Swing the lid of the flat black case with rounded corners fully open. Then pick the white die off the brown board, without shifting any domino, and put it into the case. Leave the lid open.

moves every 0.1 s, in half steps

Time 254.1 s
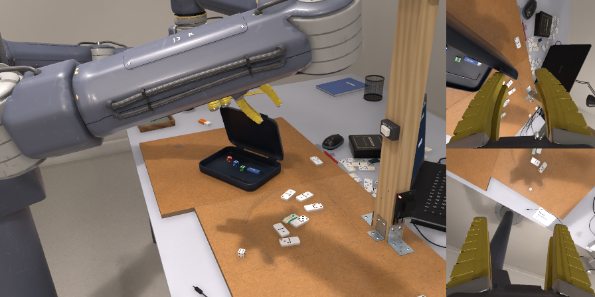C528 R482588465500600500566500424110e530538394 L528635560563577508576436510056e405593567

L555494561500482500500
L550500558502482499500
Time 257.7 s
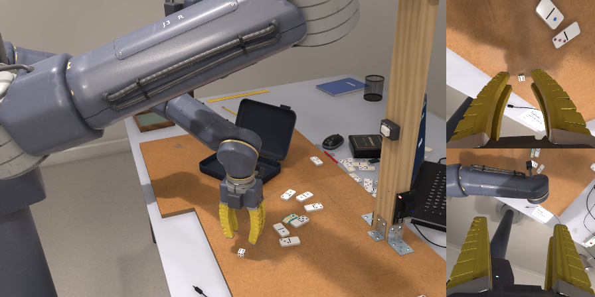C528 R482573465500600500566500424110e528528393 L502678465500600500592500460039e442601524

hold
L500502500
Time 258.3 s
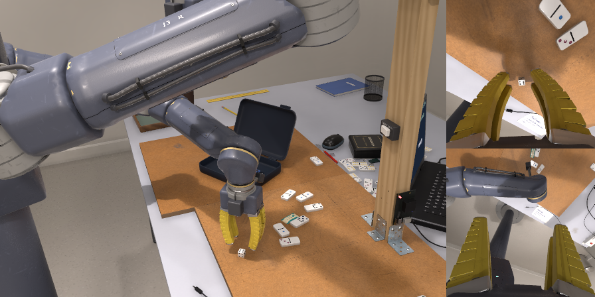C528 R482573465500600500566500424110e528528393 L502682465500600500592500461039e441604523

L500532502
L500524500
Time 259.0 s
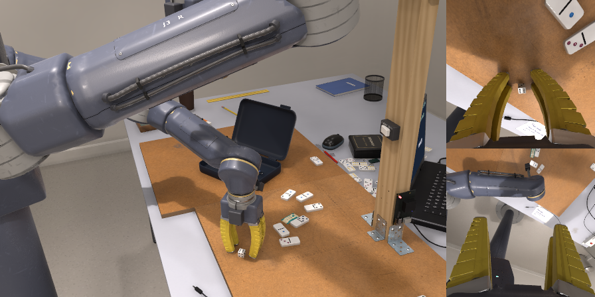C528 R482573465500600500566500424110e528528393 L502689465500600500593500462039e440608521

hold
hold
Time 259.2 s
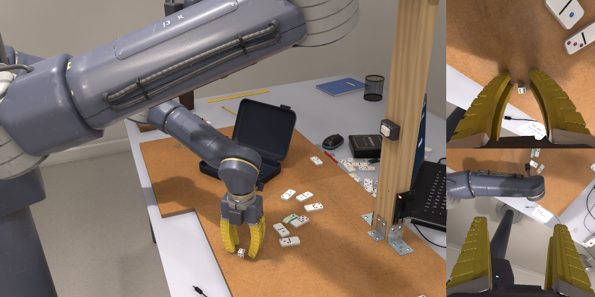C528 R482573465500600500566500424110e528528393 L502689465500600500593500462029e440608521

hold
hold
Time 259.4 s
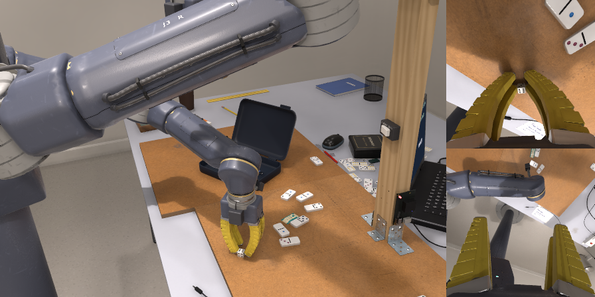C528 R482573465500600500566500424110e528528393 L502689465500600500593500462014e440608521

hold
hold
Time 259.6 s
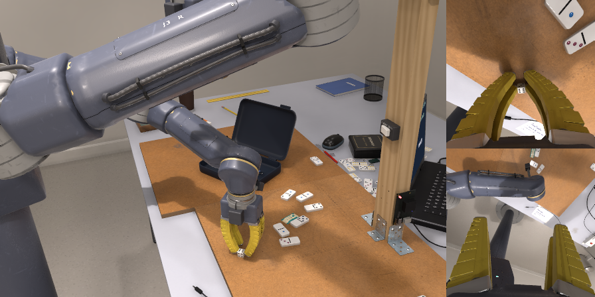C528 R482573465500600500566500424110e528528393 L502689465500600500593500462013e440608521

L498474510500500500494
L496448524
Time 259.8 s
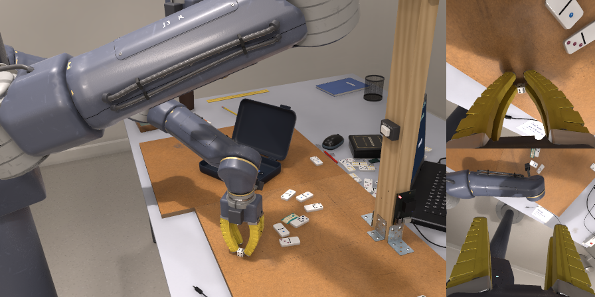C528 R482573465500600500565500424110e528528393 L502687466500600500593500462013e440607522

L494436550500502500500
L488440573500506502500
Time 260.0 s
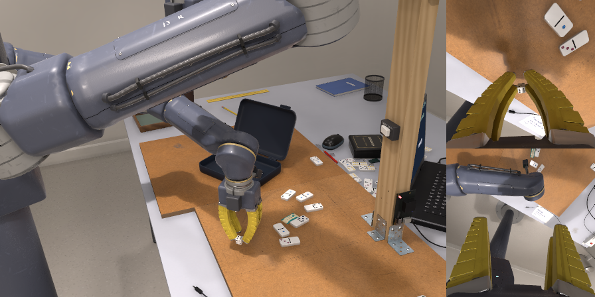C528 R482573465500600500566500424110e528528393 L501682469500600500592500462013e439602528

L486448591500508502500e469462575
L483460601500510502500
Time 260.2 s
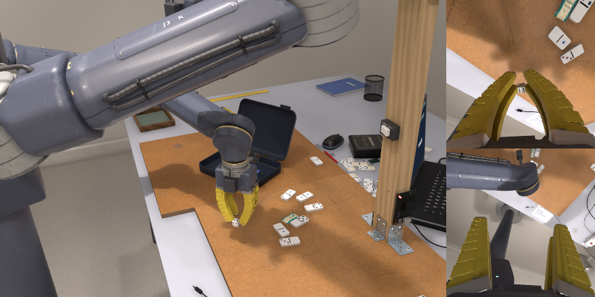C528 R482573465500600500566500424110e528528393 L499674481500600500591500459013e436597537

L482470605500512502500
L484478605500514500500
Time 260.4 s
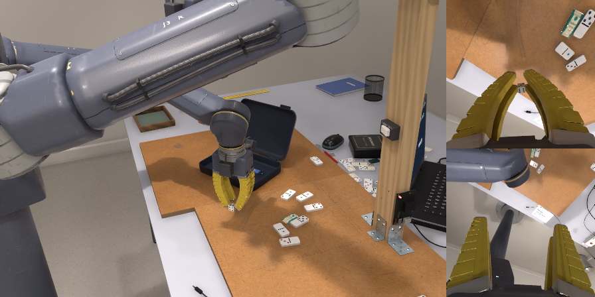C528 R482573465500600500566500424110e528528393 L497670493500600500589500454013e431593545

L484484605500514500500
L482488607500512502500
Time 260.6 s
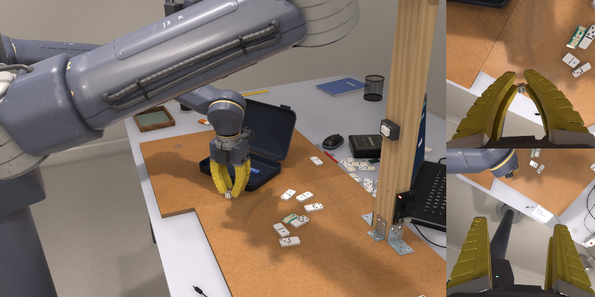C528 R482573465500600500566500424110e528528393 L495669504500600500586500450013e426590552

L483490609500512500500e452484552
L483496609500512500500e452488546
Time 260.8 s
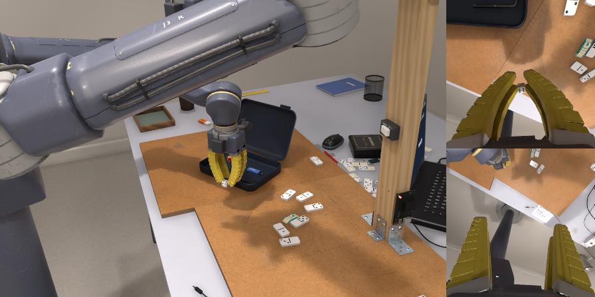C528 R482573465500600500566500424110e528528393 L494667516500600500584500446013e420588558

L482500607502512500500e455488540
L482502607502512500500
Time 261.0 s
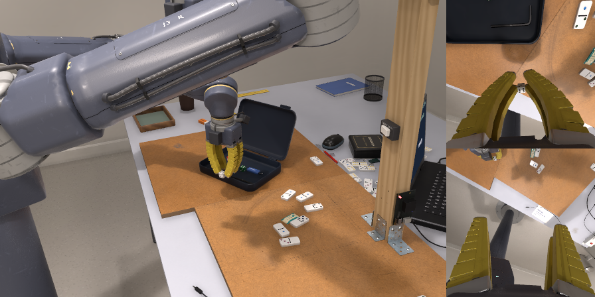C528 R482573465500600500566500424110e528528393 L492667528500600500581500442013e415587562

L484506607502512500500
L484512607500512500500
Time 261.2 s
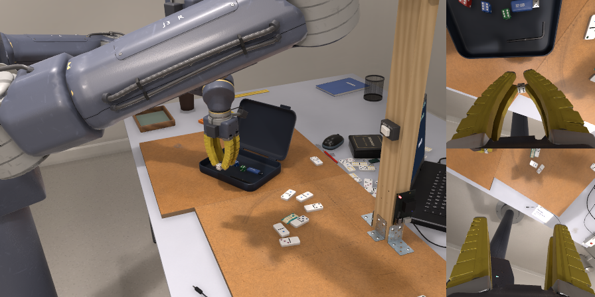C528 R482573465500600500566500424110e528528393 L490668540500600500578500438013e411585566

L482520605500510500500
L484528599500508500500
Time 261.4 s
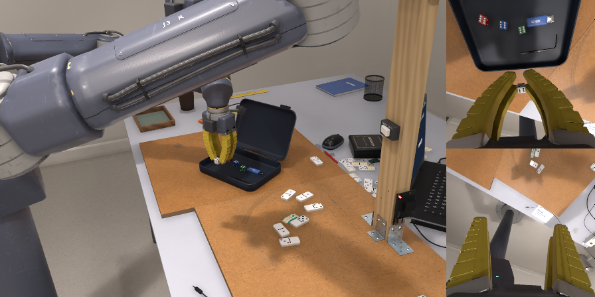C528 R482573465500600500566500424110e528528393 L488669549500600500576500435013e407585568

L488534575
L492536548502502499500
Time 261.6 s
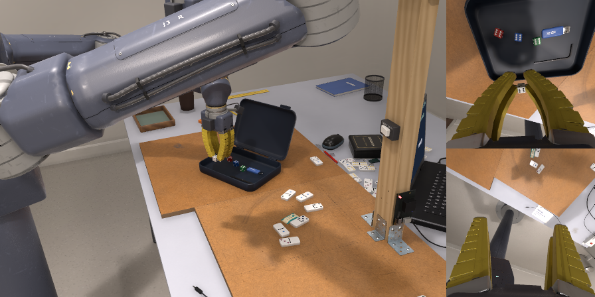C528 R482573465500600500566500424110e528528393 L487673559499600499575500433013e405587569

L496524524
hold
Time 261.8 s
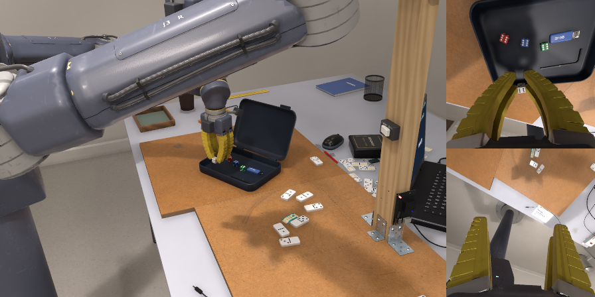C528 R482573465500600500566500424110e528528393 L486676563500600500574500433013e405588569

hold
hold
